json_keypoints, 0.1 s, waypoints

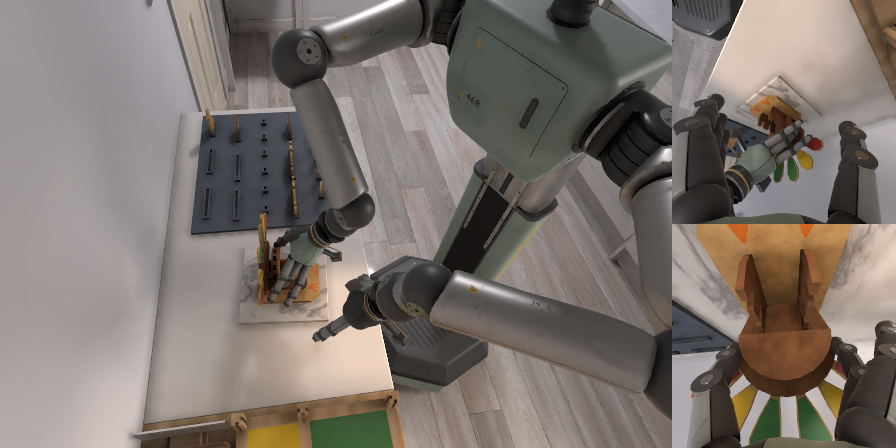R 551 -126 101, 55 -31 -78, 49 87 0, 102, tips 0 -59 149, 23 98 132, 0 61 149, -23 100 131. L 503 86 184, 10 -41 -90, 97 24 0, 126, tips 0 76 145, 23 -74 147, 0 -74 147, -23 -74 147. Base. Camera 725 344 954, -34 -48 -81, -84 53 4
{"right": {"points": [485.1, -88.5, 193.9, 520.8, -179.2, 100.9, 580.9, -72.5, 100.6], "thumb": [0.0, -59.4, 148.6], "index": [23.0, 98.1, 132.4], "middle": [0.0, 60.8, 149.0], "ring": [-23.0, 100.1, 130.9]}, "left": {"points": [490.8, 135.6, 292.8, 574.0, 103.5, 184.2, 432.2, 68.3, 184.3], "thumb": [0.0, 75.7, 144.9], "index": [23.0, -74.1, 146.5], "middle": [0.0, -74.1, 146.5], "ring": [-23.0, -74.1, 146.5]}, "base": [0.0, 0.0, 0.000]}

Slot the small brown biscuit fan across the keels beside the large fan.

{"right": {"points": [486.0, -89.3, 191.4, 526.5, -172.4, 97.9, 577.9, -78.3, 98.1], "thumb": [0.0, -52.6, 150.8], "index": [23.0, 97.8, 132.5], "middle": [0.0, 58.2, 150.2], "ring": [-23.0, 98.4, 131.9]}, "left": {"points": [490.7, 135.0, 292.6, 574.2, 103.1, 184.2, 432.3, 68.4, 183.5]}, "base": [0.4, 0.2, 0.001]}
